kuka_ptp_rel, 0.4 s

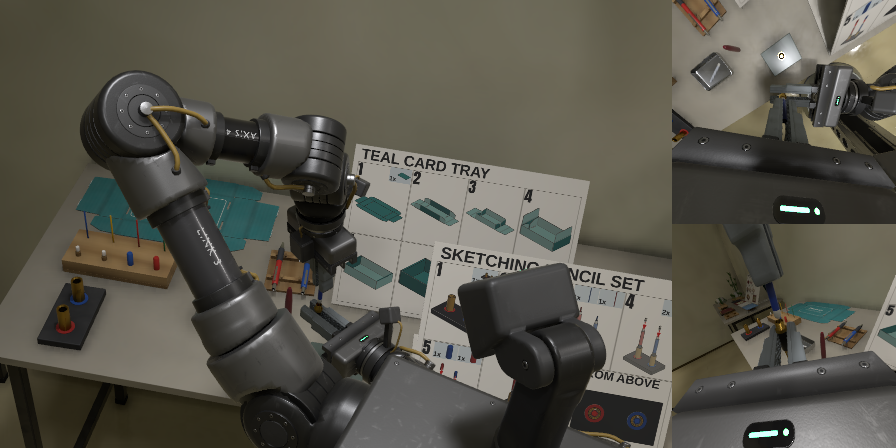R joints 50 -16 -89 92 13 -32 -136, 368 375 926, 31 95 0, 95 -31 -1, 10. L joints -12 132 26 137 -57 28 135, 367 362 1001, 10 -5 -99, -47 -88 0, 6. Torso joints 608. Base. Camera -545 -5 1950, 71 28 -65, 43 -90 9

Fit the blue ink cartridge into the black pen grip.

R: GRIP(6.4)
L: PTP_REL {A1 -0.12, A2 -0.19, A3 -0.11, A4 0.30, A5 0.04, A6 -0.40, A7 0.10}
L: GRIP(4.1)
